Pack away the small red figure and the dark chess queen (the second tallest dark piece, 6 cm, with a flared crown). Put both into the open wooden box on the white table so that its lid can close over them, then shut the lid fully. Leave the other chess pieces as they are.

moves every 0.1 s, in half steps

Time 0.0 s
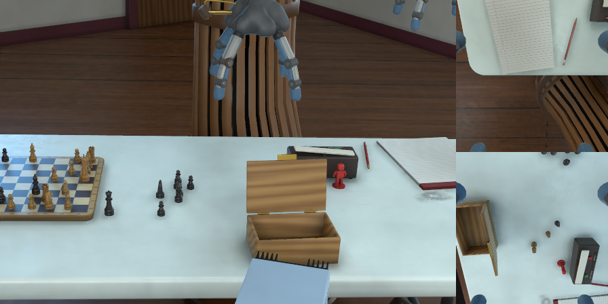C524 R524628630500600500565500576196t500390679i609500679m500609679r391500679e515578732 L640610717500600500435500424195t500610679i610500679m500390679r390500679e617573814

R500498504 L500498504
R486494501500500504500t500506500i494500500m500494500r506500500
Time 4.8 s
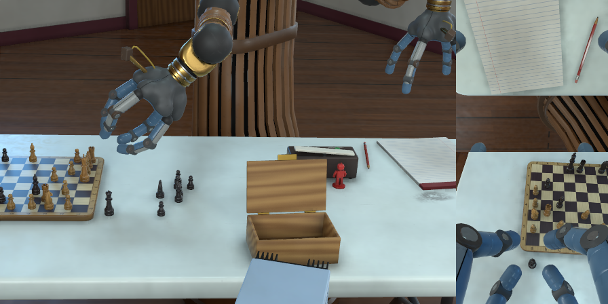C524 R452658618430571491541550577046t500467679i533500679m500533679r467500679e503614728 L640652717500600500435500424195t500610679i610500679m500390679r390500679e617612814

R500538504e498538496 L500538502e500538496
R500536504e498538496 L500538504e500538496
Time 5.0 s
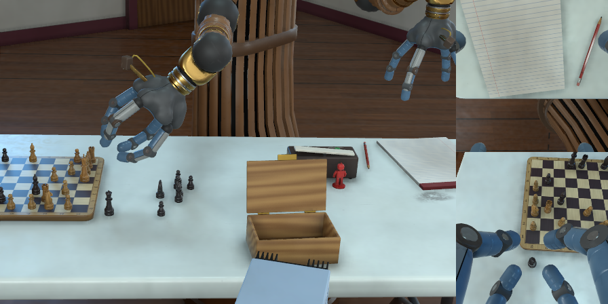C524 R452663618430571491541550577046t500467679i533500679m500533679r467500679e503618728 L640656717500600500435500424195t500610679i610500679m500390679r390500679e616617814

R500538504e499538494 L500540504e500538496
R500538502e499538494 L500540502e500538496
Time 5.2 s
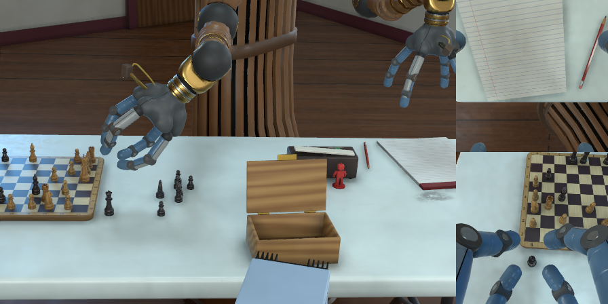C524 R452667618430571491541550577046t500467679i533500679m500533679r467500679e503623729 L640661718500600500435500424195t500610679i610500679m500390679r390500679e616621814

R500538502e499538494 L500538502e500538496
R500536502e499538494 L500536502e500538496
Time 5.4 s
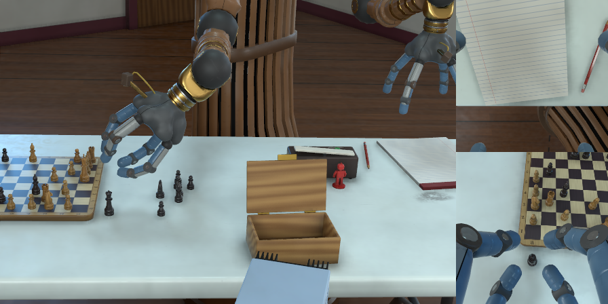C524 R452672618430571491541550577046t500467679i533500679m500533679r467500679e503627728 L640665717500600500435500424195t500610679i610500679m500390679r390500679e616626814

R500536504e500538496 L500536504e502538496
R500532504e498538496 L500532504e502538496
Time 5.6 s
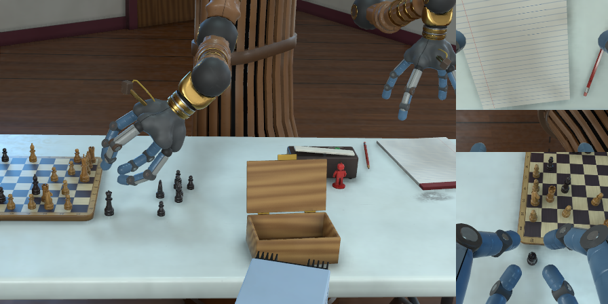C524 R452676618430571491541550577046t500467679i533500679m500533679r467500679e503632728 L640669718500600500435500424195t500610679i610500679m500390679r390500679e616630814

R502524502e499536494 L500526502e501536492
R500514502e499524494 L500516502e501524492
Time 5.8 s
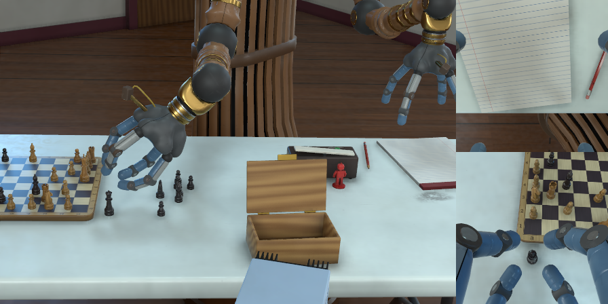C524 R452679618430571491541550576046t500467679i533500679m500533679r467500679e503636728 L640672717500600500435500424195t500610679i610500679m500390679r390500679e616634814

R500506502 L500506502
hold
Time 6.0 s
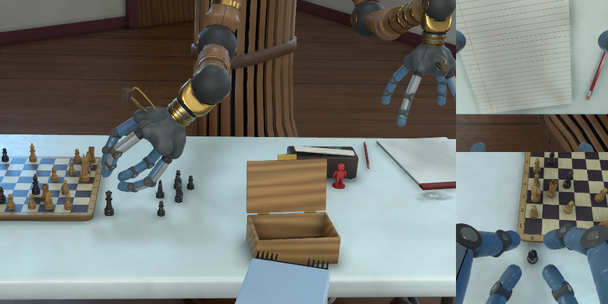C524 R452679618430571491541550576046t500467679i533500679m500533679r467500679e503637728 L640672717500600500435500424195t500610679i610500679m500390679r390500679e617636813

hold
hold
hold
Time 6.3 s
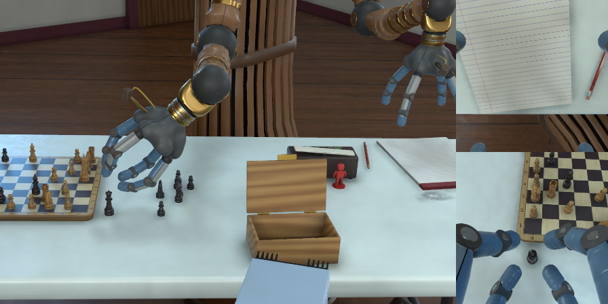C524 R452679618430571491541550576046t500467679i533500679m500533679r467500679e503637728 L640672717500600500435500424195t500610679i610500679m500390679r390500679e617636813

R492512503
R484526503
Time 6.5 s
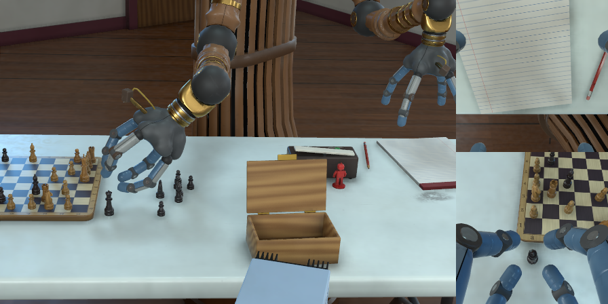C524 R452680618430571491541550577046t500467679i533500679m500533679r467500679e503637728 L640672717500600500435500424195t500610679i610500679m500390679r390500679e617636813

R478532500
R478532500
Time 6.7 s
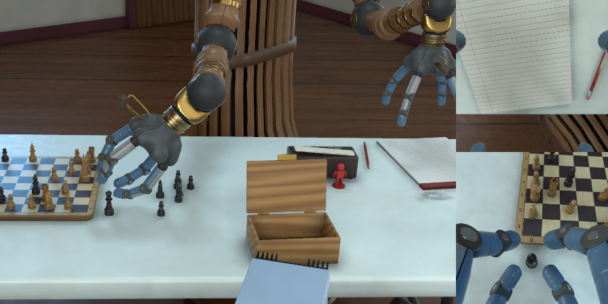C524 R449684617430571491541550577046t500467679i533500679m500533679r467500679e502637728 L640672717500600500435500424195t500610679i610500679m500390679r390500679e617636813

R484526501
R488516501t500503499i498500500m500498500r502500500
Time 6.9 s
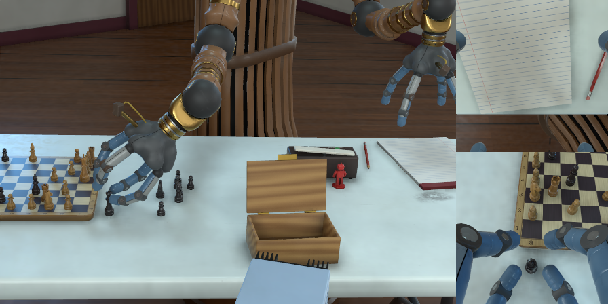C524 R447688617430571491541550577046t500467679i533500679m500533679r467500679e502637728 L640672717500600500435500424195t500610679i610500679m500390679r390500679e617636813

R492508501t500509499i492500500m500492500r508500500
Rt500512500i489500500m500489500r511500500
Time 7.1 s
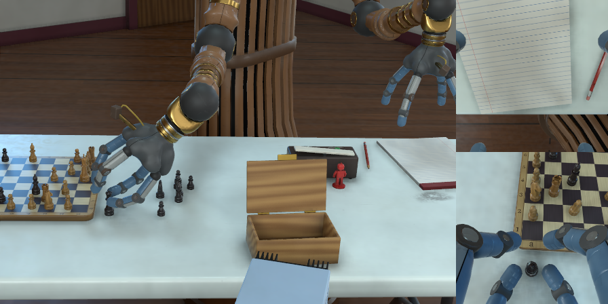C524 R446689617430571491541550577041t500471678i531500679m500531679r469500679e502637728 L640672717500600500435500424195t500610679i610500679m500390679r390500679e617636813

Rt500511500i488500500m500488500r512500500
Rt500505500i494500500m500494500r506500500
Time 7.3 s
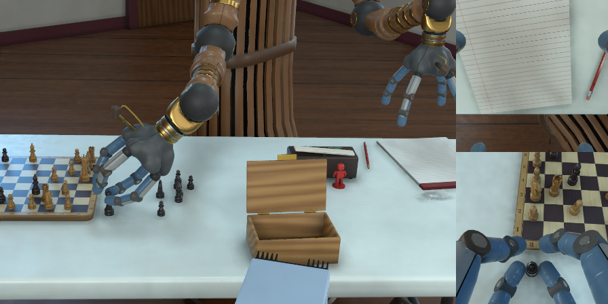C524 R446689617430571491541550577026t500479679i523500679m500523679r477500679e502637728 L640672717500600500435500424195t500610679i610500679m500390679r390500679e617636813

Rt500503498i494500497m500494497r506500497
Rt500504497i492500495m499491495r509501495
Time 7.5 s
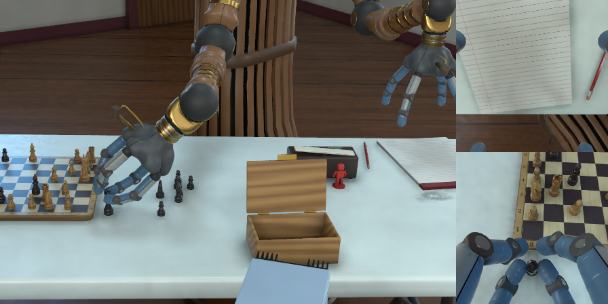C524 R446689617430571491541550577021t500481678i520500678m501521679r479499679e502637728 L640673717500600500435500424195t500610679i610500679m500390679r390500679e617636813

Rt500505497i491500495m499490494r510501494
hold
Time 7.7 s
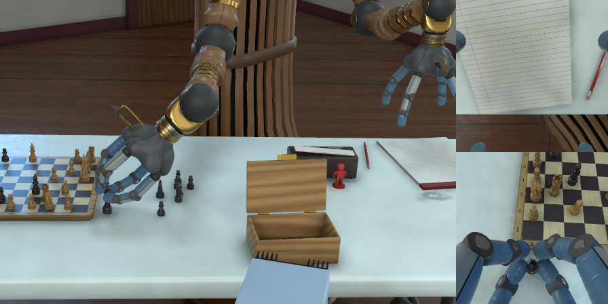C524 R446689617430571491541550577015t500484676i514500675m503519677r481497677e502637728 L640673717500600500435500424195t500610679i610500679m500390679r390500679e617636813

R500486504
R500472504i499500499
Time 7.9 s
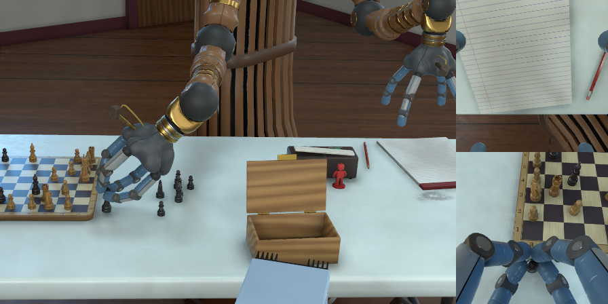C524 R446688617430571491541550577013t500485675i512500674m504518676r482497676e502637728 L640673717500600500435500424195t500610679i610500679m500390679r390500679e617636813

R500456502
R500444502
